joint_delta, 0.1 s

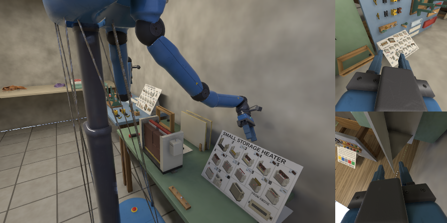R joints 4 38 42 -45 -101 -107, 560 -401 284, -35 -67 -65, 87 2 -49, 43. L joints 63 6 132 0 -97 97, 288 623 467, 29 57 -77, 23 73 64, 46. Torso joints 844. Base. Camera -244 -877 708, 49 81 -32, 85 -52 0

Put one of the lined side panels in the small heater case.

R502498499494504495504 L500500499500500500500 B500500500
